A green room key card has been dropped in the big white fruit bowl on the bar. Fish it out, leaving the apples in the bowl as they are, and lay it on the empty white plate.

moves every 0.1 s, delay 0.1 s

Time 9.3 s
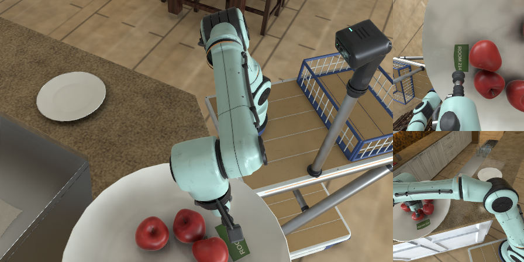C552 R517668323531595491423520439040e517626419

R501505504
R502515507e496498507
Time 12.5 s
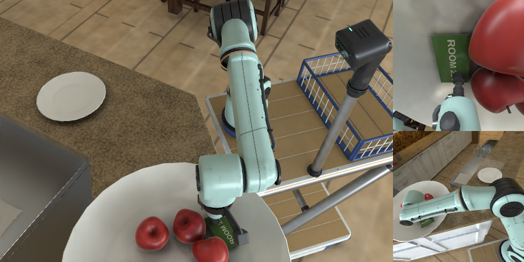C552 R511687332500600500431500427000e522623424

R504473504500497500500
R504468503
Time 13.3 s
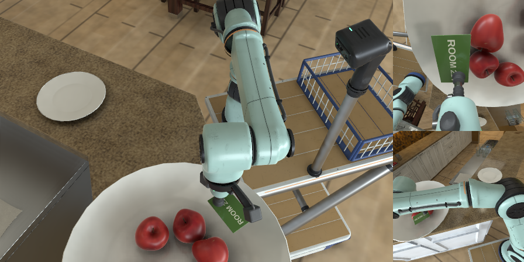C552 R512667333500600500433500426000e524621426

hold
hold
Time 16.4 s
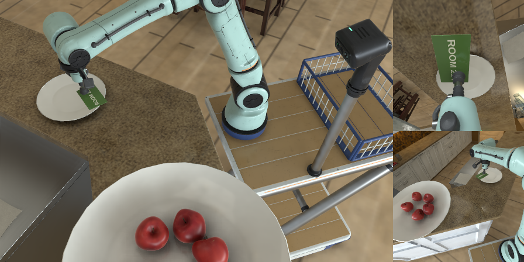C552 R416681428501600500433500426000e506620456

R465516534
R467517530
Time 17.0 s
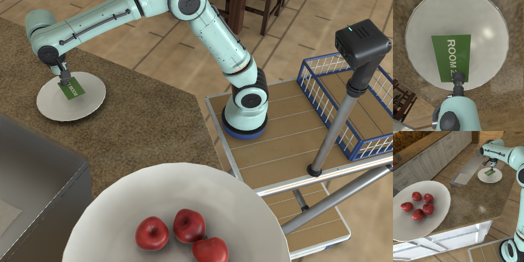C552 R399692442501600500433500426000e490628460

R496505503
R500501501
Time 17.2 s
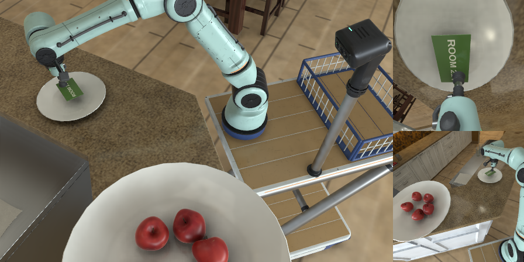C552 R397693443500600500433500426000e489629460

R501500500
hold
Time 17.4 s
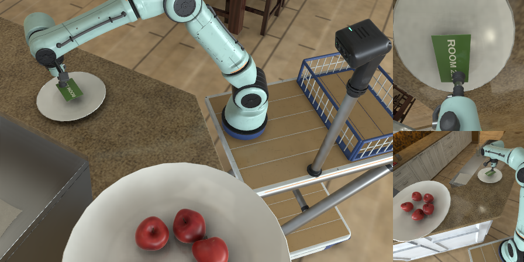C552 R397694443500600500433500426000e489629460

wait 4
R502499499
R502499498
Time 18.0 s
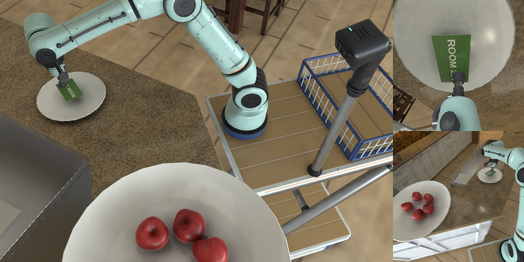C552 R398694443500600500433500426000e489629460

hold
hold
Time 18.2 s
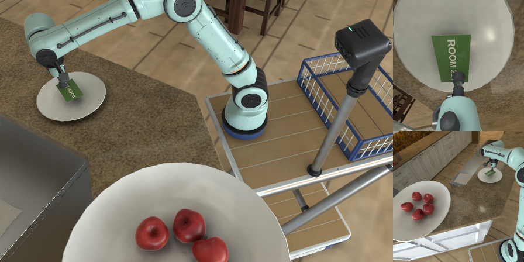C552 R398694443500600500433500426000e489629460

hold
R501501500
R501504500
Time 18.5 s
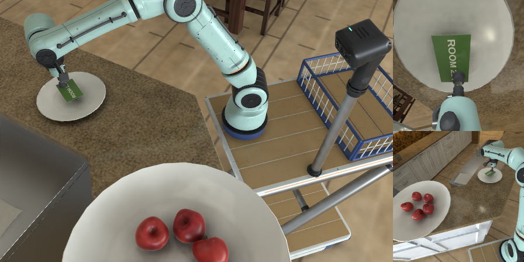C552 R398694443500600500433500426000e489629460

R501507500
R501509500
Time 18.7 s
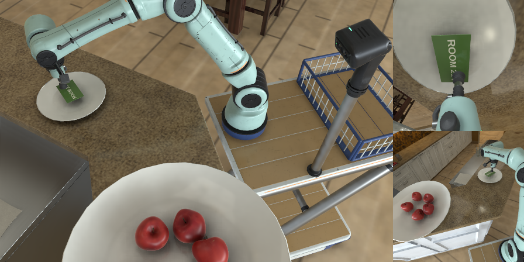C552 R397696443500600500433500426000e489629459

R501509500e498501504
R501507500
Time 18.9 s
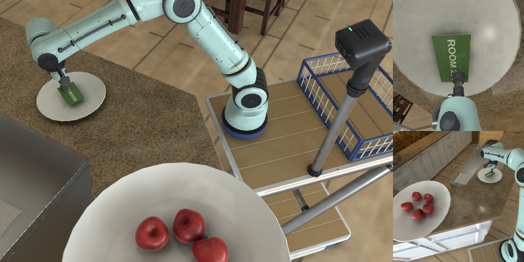C552 R397698443500600500433500426000e488629460

R501504501
R501502500
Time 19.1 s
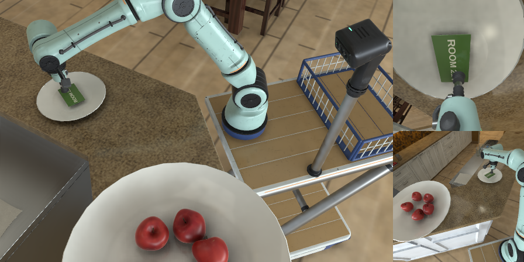C552 R397699443500600500433500426000e488630460

hold
hold
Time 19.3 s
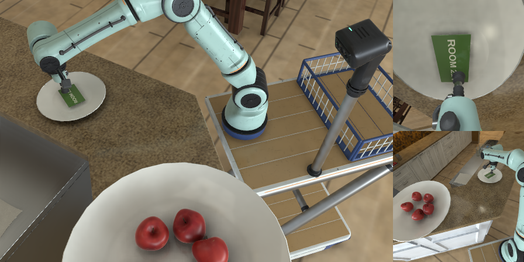C552 R397700443500600500433500426000e488630460

hold
R502499500500500500530
hold
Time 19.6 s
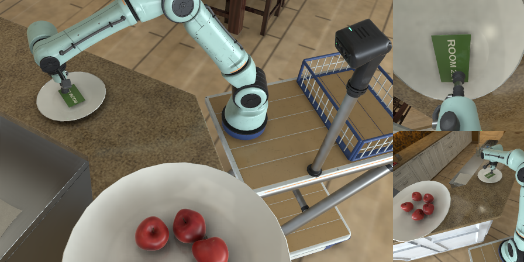C552 R397700443500600500433500426000e488630460

R501499500
hold
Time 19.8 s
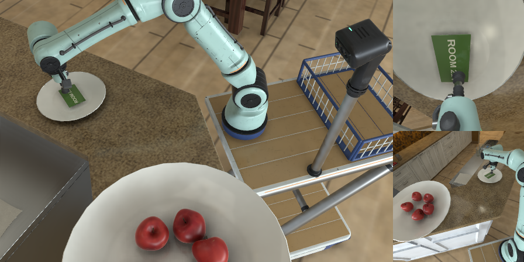C552 R398700443500600500433500426040e488630460

hold
hold
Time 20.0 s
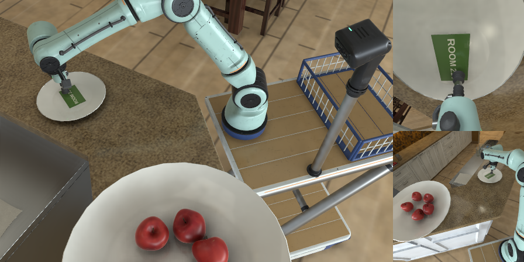C552 R397700443500600500433500426040e488630460

R502497500
R502494500
R502487500
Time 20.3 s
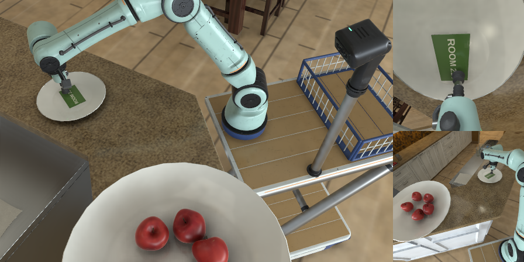C552 R397699443500600500433500426040e488629460

R503477500
R507468500
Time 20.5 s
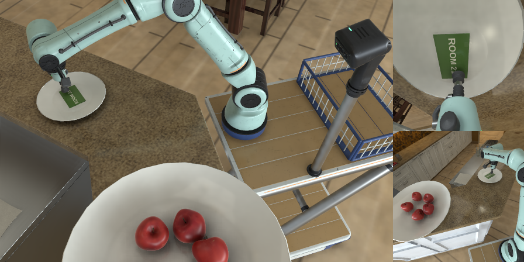C552 R398694443500600500433500426040e489629460

R511460501
R514460502
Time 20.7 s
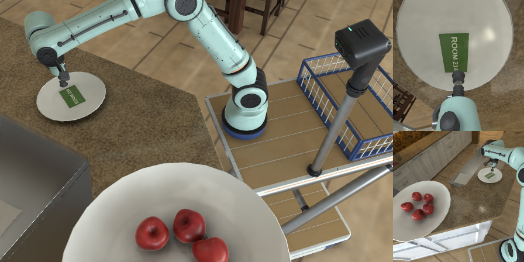C552 R399688443500600500433500426040e492627460

R515466502
R512476501
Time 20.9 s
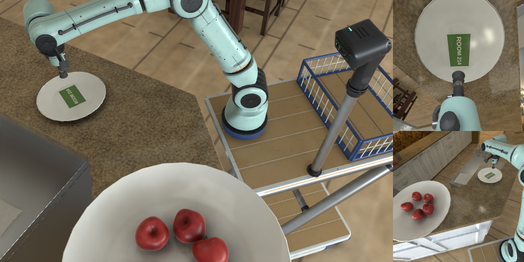C552 R402680444500600500433500426040e496625460

R508486501
R505493501
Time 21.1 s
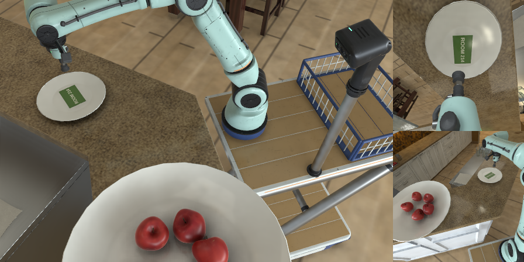C552 R404675444500600500433500426040e497624461

hold
hold
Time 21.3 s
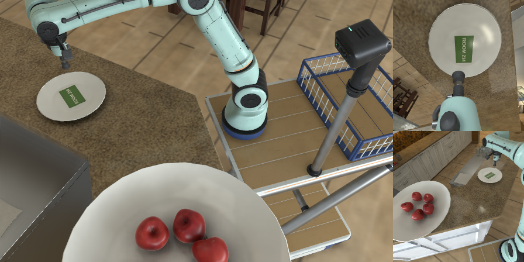C552 R405675444500600500433500426040e498624461

hold
hold
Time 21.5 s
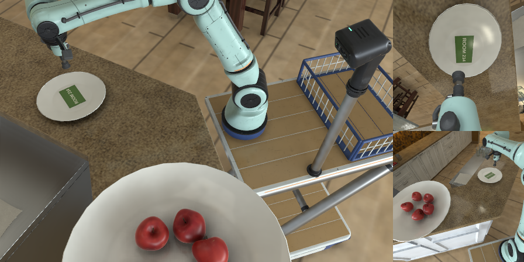C552 R405675444500600500433500426040e498624461

hold
hold
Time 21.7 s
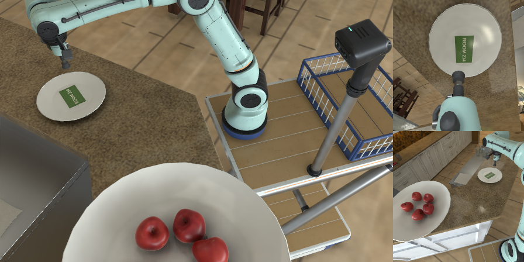C552 R405675444500600500433500426040e498624461

hold
hold
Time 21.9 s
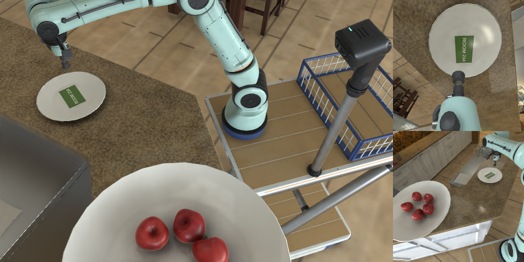C552 R405675444500600500433500426040e498624461

hold
hold
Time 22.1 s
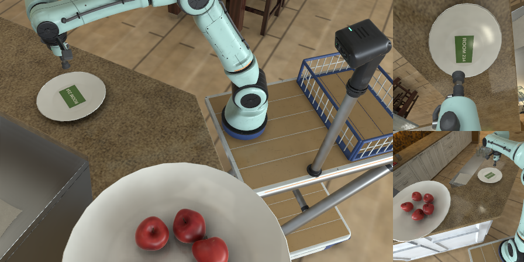C552 R405675444500600500433500426040e498624461

done
